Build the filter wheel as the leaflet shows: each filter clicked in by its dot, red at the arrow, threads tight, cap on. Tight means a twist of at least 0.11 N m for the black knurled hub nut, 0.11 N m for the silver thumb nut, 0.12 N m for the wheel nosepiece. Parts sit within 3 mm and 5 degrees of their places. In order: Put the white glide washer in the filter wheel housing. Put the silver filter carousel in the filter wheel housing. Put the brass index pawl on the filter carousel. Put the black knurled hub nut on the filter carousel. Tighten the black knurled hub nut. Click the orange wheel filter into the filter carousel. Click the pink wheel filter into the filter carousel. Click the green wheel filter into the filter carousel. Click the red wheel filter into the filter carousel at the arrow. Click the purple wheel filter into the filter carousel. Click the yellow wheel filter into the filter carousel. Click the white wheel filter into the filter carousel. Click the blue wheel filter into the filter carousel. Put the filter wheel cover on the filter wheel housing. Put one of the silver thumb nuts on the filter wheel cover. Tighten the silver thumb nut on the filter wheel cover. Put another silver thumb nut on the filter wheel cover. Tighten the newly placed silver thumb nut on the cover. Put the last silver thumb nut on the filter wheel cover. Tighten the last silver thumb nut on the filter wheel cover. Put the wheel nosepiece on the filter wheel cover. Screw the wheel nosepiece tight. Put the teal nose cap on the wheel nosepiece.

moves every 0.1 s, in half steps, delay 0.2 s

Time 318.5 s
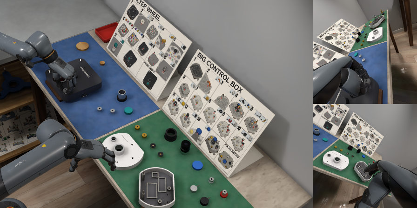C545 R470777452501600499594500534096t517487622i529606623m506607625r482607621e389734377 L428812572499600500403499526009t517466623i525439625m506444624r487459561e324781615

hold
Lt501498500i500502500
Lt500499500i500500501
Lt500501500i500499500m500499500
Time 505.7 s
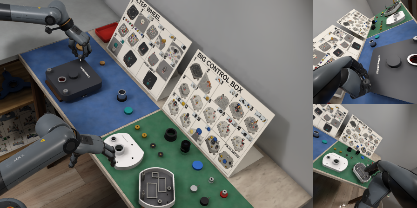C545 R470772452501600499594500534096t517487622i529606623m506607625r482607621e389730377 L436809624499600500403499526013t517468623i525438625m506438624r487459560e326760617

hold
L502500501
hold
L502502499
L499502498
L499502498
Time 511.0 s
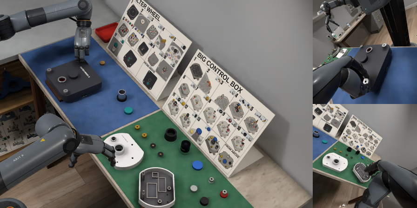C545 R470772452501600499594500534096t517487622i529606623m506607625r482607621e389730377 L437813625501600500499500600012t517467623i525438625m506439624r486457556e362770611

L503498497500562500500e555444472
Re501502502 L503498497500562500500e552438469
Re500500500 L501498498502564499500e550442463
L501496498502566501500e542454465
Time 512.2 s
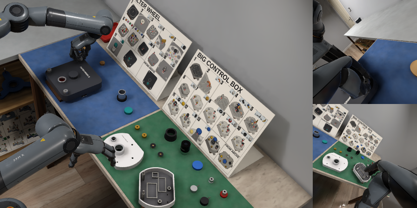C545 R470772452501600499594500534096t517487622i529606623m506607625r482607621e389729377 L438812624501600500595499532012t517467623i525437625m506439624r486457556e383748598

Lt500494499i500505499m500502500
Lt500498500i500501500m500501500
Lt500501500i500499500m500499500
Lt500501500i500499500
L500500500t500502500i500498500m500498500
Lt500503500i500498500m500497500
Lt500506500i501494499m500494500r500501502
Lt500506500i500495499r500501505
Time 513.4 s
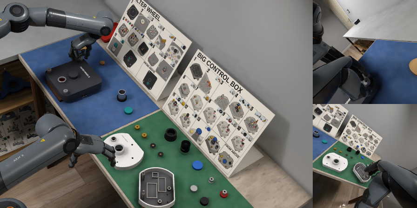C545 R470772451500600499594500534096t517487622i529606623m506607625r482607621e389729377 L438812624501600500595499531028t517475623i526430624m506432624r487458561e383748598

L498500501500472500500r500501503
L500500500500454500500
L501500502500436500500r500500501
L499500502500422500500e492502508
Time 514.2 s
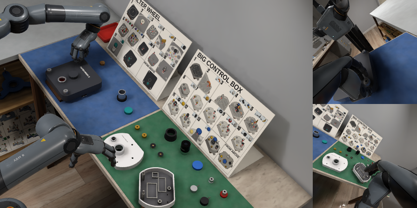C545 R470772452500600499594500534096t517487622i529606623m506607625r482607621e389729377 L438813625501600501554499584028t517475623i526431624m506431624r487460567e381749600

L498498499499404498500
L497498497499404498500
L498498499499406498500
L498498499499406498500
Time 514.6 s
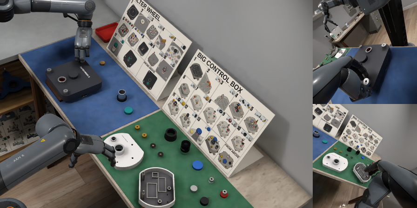C545 R470772452500600499594500534096t517487622i529606623m506607625r482607621e389730377 L437812625499600502486498599028t517475623i526431624m506431624r487460567e364744610

L498500499499406498500
L499500498499408496500
L498502499501414498500
L497502497501424498500
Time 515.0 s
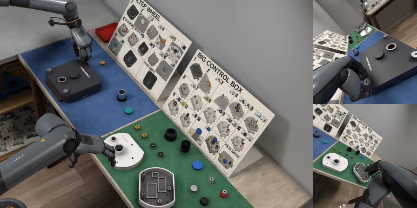C545 R470772452500600499594500534096t517487622i529606623m506607625r482607621e389730377 L437812625498600501425498566028t517475623i526431624m506431624r487460567e343738614

L499500496501434498500
L501500496501440498500
L501500496501442498500
L503500495499440498500
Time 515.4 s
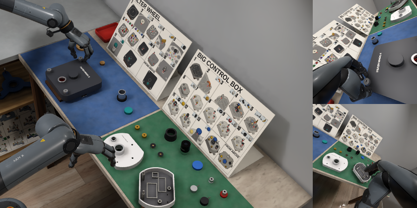C545 R470772452500600499594500534096t517487622i529606623m506607625r482607621e389730377 L436813625498600500401498513028t517475623i526431624m506431624r487460567e332734614

L503500495499440498500
L501502496500430500500
L501500498500416500500
L502500499502406499500
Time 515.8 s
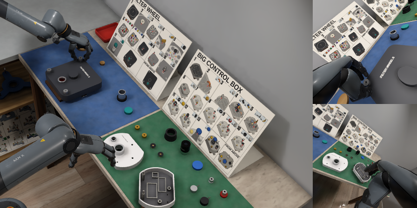C545 R470772452500600499594500534096t517487622i529606623m506607625r482607621e389730377 L437813624499600500405499469028t517475623i526431624m506431624r487460567e329734613

L504500501502404499500
L502500499500414500500
L502500499500428500500
L500498500501444502500
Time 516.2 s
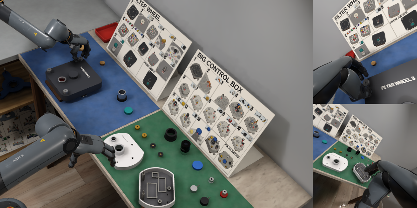C545 R470772452501600499594500534096t517487622i529606623m506607625r482607621e389730377 L437813624499600499445499416028t517475623i526431624m506431624r487460567e337735614

L499498498501462502500
L499498498501480502500
hold
L500500500500498500500
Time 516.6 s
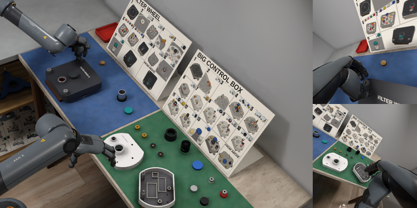C545 R470772452501600499594500534096t517487622i529606623m506607625r482607621e389730377 L438812623500600499484499401028t517475623i526431624m506431624r487460567e347736613

hold
hold
L498502501t500498500
L496504501t500500501
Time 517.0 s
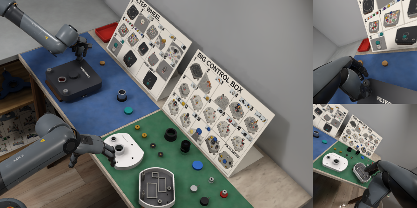C545 R470772452501600499594500534096t517487622i529606623m506607625r482607621e389730377 L438812623500600499488499401028t517475623i526431624m506431624r487460567e348736613

Lt500495500i500505500m500505500
Lt500493500i499511500m500511500
Lt500495500
Lt500496500i500505500m500505500
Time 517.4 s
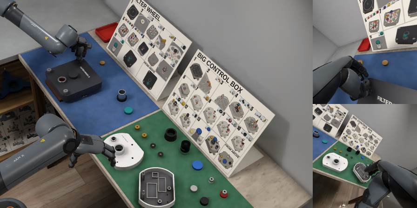C545 R470772452501600499594500534096t517487622i529606623m506607625r482607621e389730377 L437813624500600499488499401023t517473624i525433624m506434624r487460567e348736613

Lt500497499i500500499m500499499
Lt501492498i500502499m500501499r500500498
Lt501488496i500505498m500504498r500500497
Lt501488496r500500497
L500500500500508500500t501488496i499507498m500505498r500500497
L500500500500520500500m500505498r500500497
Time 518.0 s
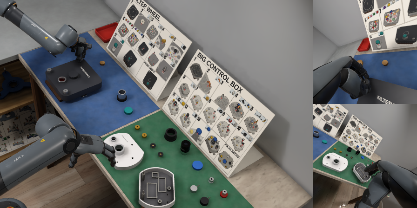C545 R470772452501600499594500534096t517487622i529606623m506607625r482607621e389730377 L437813623500600499488499401013t517468623i525438624m506440624r487460565e348736613

L498498501500536500500r500500497
L498498501500554500500r500500497
L500498500500568500500r500500497
L500498500500580500500
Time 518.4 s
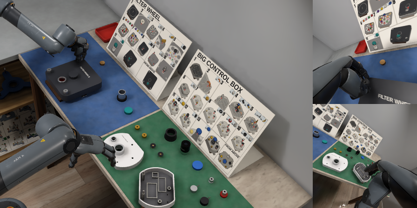C545 R470772452500600499594500534096t517487622i529606623m506607625r482607621e389730377 L437813623499600499474499404012t517468623i525439624m506440624r487460561e344736614

L498498501498586499500r500499498
L498496501498588499500
L498496501499582498500
L498496501500574500500t501489497r500499499e487488497
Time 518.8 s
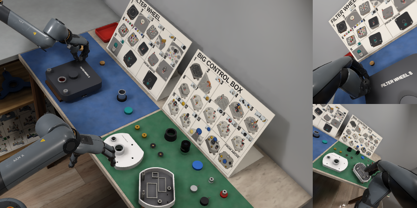C545 R470772452500600499594500534096t517487622i529606623m506607625r482607621e389730377 L437813623499600500426499433012t517468623i525439624m506440624r487459558e332737614

L500496500500568500500e503486497
L501496502500566500500
L501496502500562500500
L502498501500564500500
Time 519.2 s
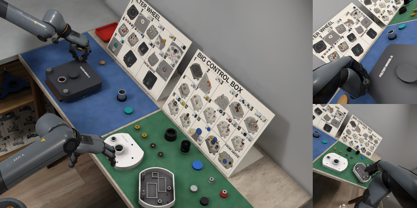C545 R470772452501600499594500534096t517487622i529606623m506607625r482607621e389729377 L437813624498600500401498484012t517468623i525439625m506440624r487458557e328735614

L502498501498572501500e534526509
L502498501498578501500
L502498501498584499500
L504496501498588499500
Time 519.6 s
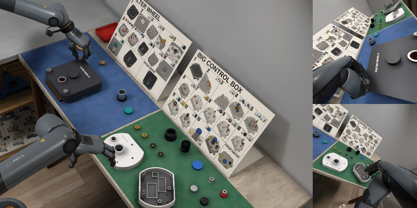C545 R470771451501600499594500534096t517487622i529606623m506607625r482607621e389729377 L437813624499600502406498533012t517468623i525439625m506441624r487458557e334737615

L502496501498588501500
L502496501500588500500e592528487
L502498499500588500500e595526477
L502498499501588502500t499490497i499509497r500499500e595526469
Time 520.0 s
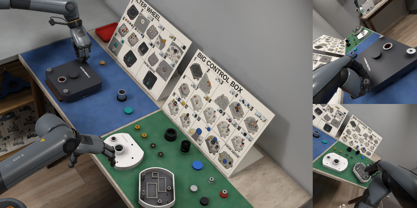C545 R470772452501600499594500534096t517487622i529606623m506607625r482607621e389729377 L437813625500600501444499583011t518467623i525438625m506441624r487458557e347744615

L502498499501588502500e593524461
L502500499501588502500e591516454
L501498498501590502500e582514450
L501498498501588502500e566512454
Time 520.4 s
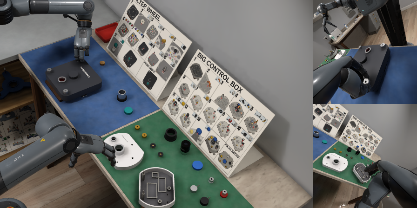C545 R470771452501600499594500534096t517487622i529606623m506607625r482607621e389729377 L437813625501600501506499600011t517467623i525438625m506441624r486457557e367749609

L502500499501588502500e551504459
Re500500500 L502498499502586501500e538488466
L502500499502576501500e519482480
L502498499502562501500e505486495
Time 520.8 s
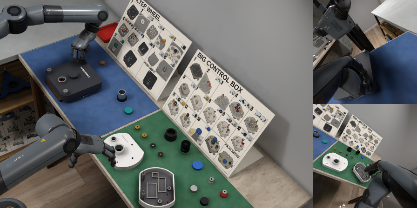C545 R470772452500600499594500534096t517487622i529606623m506607625r482607621e389729377 L438813625501600500566499575011t517467623i525439624m506440624r486457557e381752600

L502498499501546502500e499488498
L500500500500528500500
L502498499500514500500
hold
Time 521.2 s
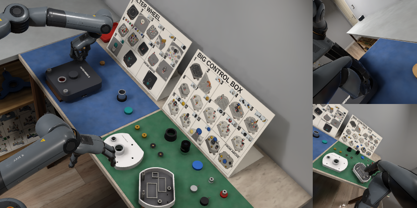C545 R470772452500600499594500534096t517487622i529606623m506607625r482607621e389729377 L438813624501600500593499537011t516467623i525439624m506440624r486457557e383748598

hold
Lt501493498i500506498m500503499
Lt500498500i500502500m500501500
Lt500501500i500499500m500499500
Lt500501500i500499500m500499500
L500500500t500502500i500499500m500498500
Lt500503500i500498500m500498500
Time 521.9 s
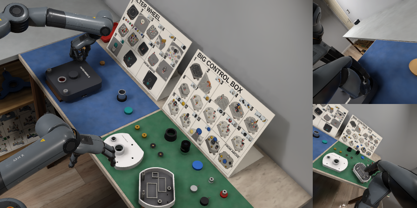C545 R470772452501600499594500534096t517487622i529606623m506607625r482607621e389729377 L438813624501600500595499531014t516468623i525437625m506439624r486457557e383748598

Lt500506500i501494500m500493500r500501502
Lm500493500r500501505
Lt500504500r500501505
Lr500501505
L500500500500496500500r500501505
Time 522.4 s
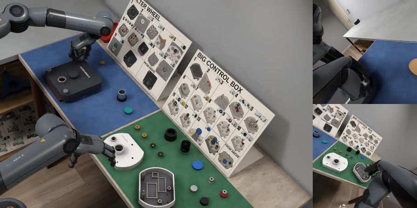C545 R470772452500600499594500534096t517487622i529606623m506607625r482607621e389729377 L438813624501600500595499531025t516474623i525431625m506432624r487458559e383748598

L500500500500486500500r500501504
L498500501500472500500
L498500501500454500500t501501500
L498498501500436500500r500500501
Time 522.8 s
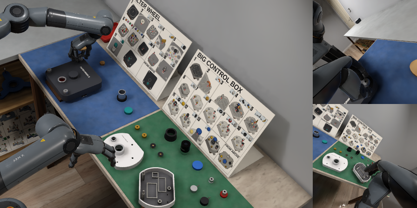C545 R470772451501600499594500534096t517487622i529606623m506607625r482607621e389729377 L438813624501600500593499535029t516475623i526430625m506430624r487459565e383749598

L498500501500420500500e490502509
L498500501500410500500e473492522
L500498500500408500500e450484535
L498498501499406498500e431478549
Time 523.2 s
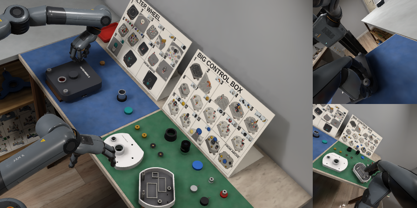C545 R470772452500600499594500534096t517487622i529606623m506607625r482607621e389729377 L438813625501600501568499573030t517476623i526430625m506430624r487460567e382750599

L496498501499406498500e415472551
L496498501499404498500e405470547
L498498501499404498500e402464536
L498502499499404498500e402466527
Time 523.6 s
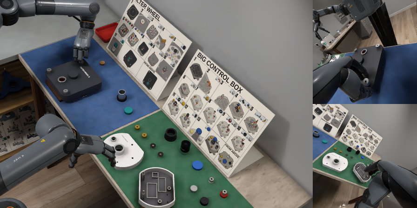C545 R470772452500600499594500534096t517487622i529606623m506607625r482607621e389730377 L437813625500600502504498600030t517476623i526430625m506430624r487460567e369746608

L499498498499406498500e403466519
L499498498499406498500e410466511
L498500499499410498500e419468502
L498500499501414498500e431472497
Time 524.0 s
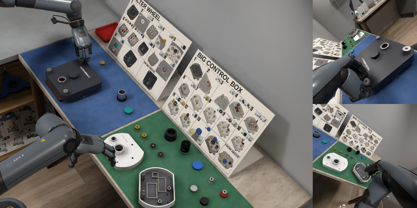C545 R470771452500600499594500534096t517487622i529606623m506607625r482607621e389729377 L437813625498600502438498578030t517476623i526430625m506430624r487460567e349738614

L498500499501424498500e448474494
L499498496501436498500e465478493
L499500496501444498500
L499502496499444498500e475504499
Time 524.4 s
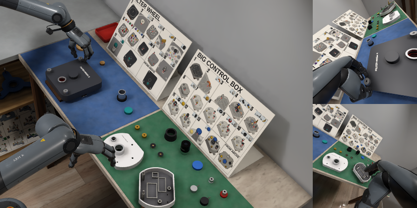C545 R470772452500600499594500534096t517487622i529606623m506607625r482607621e389729377 L437813625498600501403498525030t517476623i526430625m506430624r487460567e335732613

L499502496499442498500e476518505
L499500496501442498500e483524507
L499500498501434498500e495520505
L499500498500420500500
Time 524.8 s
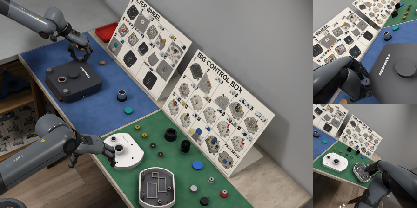C545 R470772452500600499594500534096t517487622i529606623m506607625r482607621e389729377 L437813624498600500402498483030t517476623i526430625m506430624r487460567e330732613

L501500498500408500500
L504500499500406500500
L504502499502410499500
L502500499502422499500
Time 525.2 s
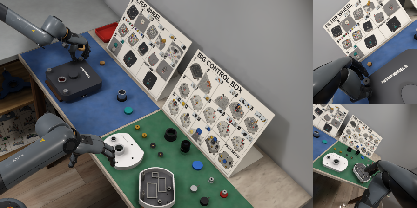C545 R470771452501600499594500534096t517487622i529606623m506607625r482607621e389729377 L436813624499600499427498431030t517476623i526430625m506430624r487460567e332735614

L500500500500438500500e556494493
L500500500501458502500
L500500500501474502500
hold
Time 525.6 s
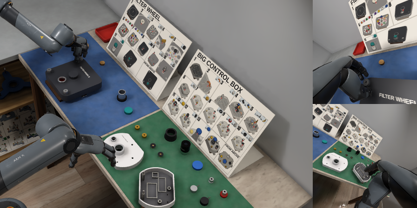C545 R470772452501600499594500534096t517487622i529606623m506607625r482607621e389729377 L437813624500600499477499403030t517476623i526430625m506430624r487460567e344735613

hold
L500500500500500500500
hold
hold
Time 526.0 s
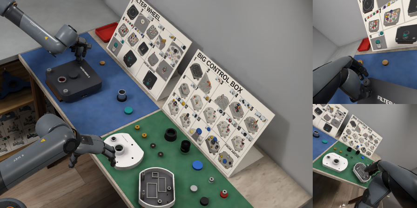C545 R470772452500600499594500534096t517487622i529606623m506607625r482607621e389729377 L437813624500600499488499401030t517476623i526430625m506430624r487460567e348735613

Lt500496500i499506499m500505500
Lt500490500i499511499m500510500
Lt500489500i499505500m500510500
Lt500497500i500504500m500505500
Li500501500m500500499
Lt500496498i500504499m500502498r500500498
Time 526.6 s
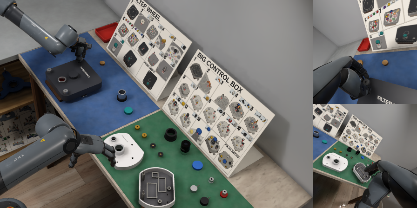C545 R470772452501600499594500534096t517487622i529606623m506607625r482607621e389729377 L437813624500600499488499401015t517470624i525438625m506439625r487460567e348735613

Lt501492497m500503498r500500497
Lr500500497
L500498500500506500500t501492498i500504498m500503499r500500497
L500500500500516500500i500505499r500500497
L501500502500530500500r500500497
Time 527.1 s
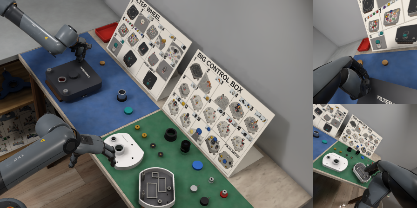C545 R470772452500600499594500534096t517487622i529606623m506607625r482607621e389729377 L437813623500600499488499401013t517469623i525438624m506440624r487459564e348735613

L501498502500548500500r500500497
L498498501500564500500r500500497
L498498501500576500500t500490497m500503499
L500498500500584500500t500489497i500505498m500504499r500499498
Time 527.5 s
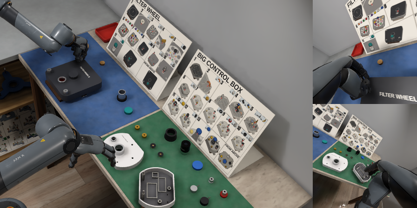C545 R470772451500600499594500534096t517487622i529606623m506607625r482607621e389729377 L437813624499600500460499408013t517469623i525439625m506441623r487459560e343735614

L500498500498588499500i500506498
L500498500498584499500t501489497r500499499e465492495
L500496500499576498500r500499499
L500496500500570500500r500499499
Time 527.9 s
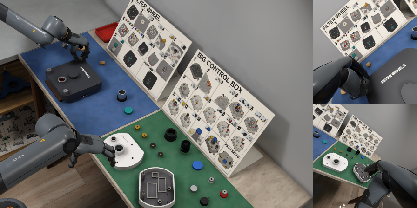C545 R470772452500600499594500534096t517487622i529606623m506607625r482607621e389729377 L437813624498600500414498448012t517468623i525439624m506441624r487458557e331736614

L501496502500566500500
L501496502500564500500
L501496502500564500500
L501496502500568500500e529522508
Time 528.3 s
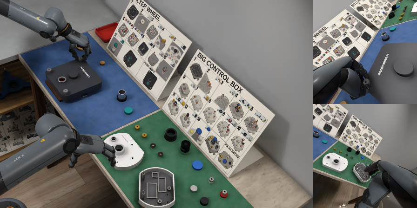C545 R470772452501600499594500534096t517487622i529606623m506607625r482607621e389730377 L437813624498600501400498498012t517468623i525439625m506441624r486457556e329734613

L502496501498574501500
L502498501498580501500
L502496499498586501500
L500498500498588501500
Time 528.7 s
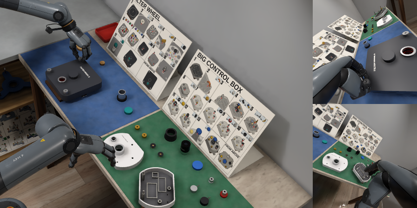C545 R470771452501600499594500534096t517487622i529606623m506607625r482607621e389729377 L437813624499600501412499548012t518468623i525439625m506441624r486457556e335738615

L501498502500588500500
L500498500500588500500e593526482
L500498500501588502500e596524473
L502498499501588502500t499491497i499507497e596526465
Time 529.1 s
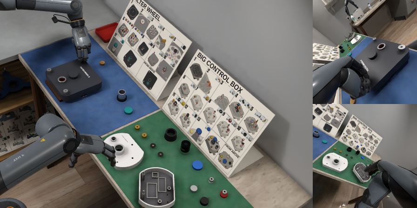C545 R470772452501600499594500534096t517487622i529606623m506607625r482607621e389729377 L437813625501600501460499592012t518468623i525438625m506441624r486457556e350744614

L502498501501590502500e593524455
Re502504499 L502498499502590501500e588516450
L500500500503588503500e573512450
L500498500503588503500e558510457
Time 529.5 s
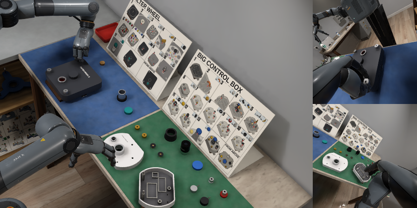C545 R470771452501600499594500534096t517487622i529606623m506607625r482607621e389729377 L438813625502600500524500597012t518467623i525438624m506441624r486457556e370750608

L502498499502588501500e541498468
L502498499502580501500e525486478
L502498499502568501500e511484489
L502498499502552501500
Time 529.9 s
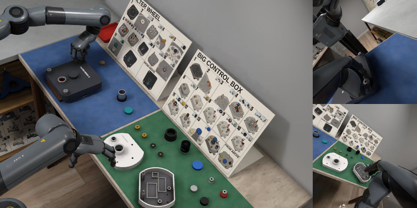C545 R470772452500600499594500534096t517487622i529606623m506607625r482607621e389730377 L438813624502600499578499563011t517467622i525438624m506440624r486457556e382751599

L500498500502536501500
L500498500502520501500
hold
Lt500492498m500505498
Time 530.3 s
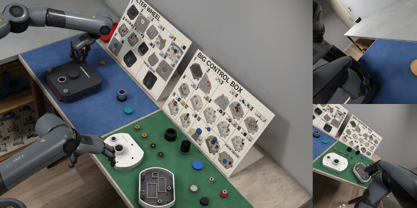C545 R470772452501600499594500534096t517487622i529606623m506607625r482607621e389730377 L438813624502600499595499533012t517467622i525438624m506440624r486457556e382748598

Lt499495499i500506499m500503498
Lt500496499i500505499m500503499
Lt500498499i500502499m500501499
Lt500499500i500500499m500500501
Lt500501500i500499500m500499500
Lt500501500i500498500m500499500
Lt500502500i500498500m500498500
L500500500t500504500i500496500m500496500
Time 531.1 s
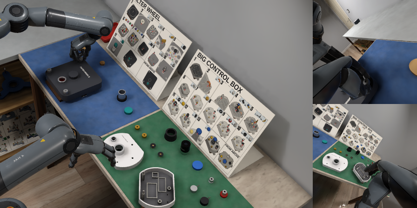C545 R470772452500600499594500534096t517487622i529606623m506607625r482607621e389730377 L438813624501600500595499531015t517469623i525436624m506438625r486457556e382748598

Lt500505500i500495500m500491499r500501504
Lm500493499r500502506
Lt500503500m500496500r500502507
Lt500502501r500501505
L500500500500492500500r500500504
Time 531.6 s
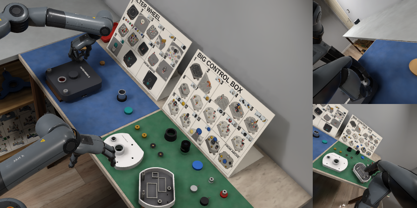C545 R470772452500600499594500534096t517487622i529606623m506607625r482607621e389730377 L438813624501600500595499531026t517474623i526431624m506431624r487459560e382748598

L500500500500478500500
L500500500500460500500
L500500500500442500500r500500501
L501500502500426500500e498504501
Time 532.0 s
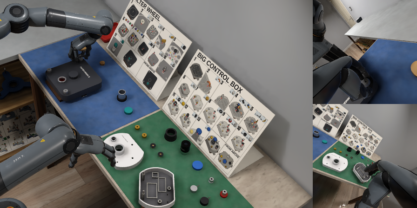C545 R470772451501600499594500534096t517487622i529606623m506607625r482607621e389730377 L438813624501600500592499538029t516476624i526431624m506430624r487460566e383749598

L498500501500414500500e482496517
L498498501500408500500e457488533
L496500501498408499500e436482545
L496498501498406499500e418474550
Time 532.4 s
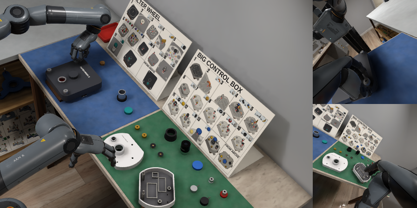C545 R470772452500600499594500534096t517487622i529606623m506607625r482607621e389729377 L438813625500600501560499580029t516476624i526431624m506430624r487460567e382750599

L498498501499404498500e408470549
L500498500499404498500e401466540
L498498499499404498500e401466532
L498498499499404498500e400464522
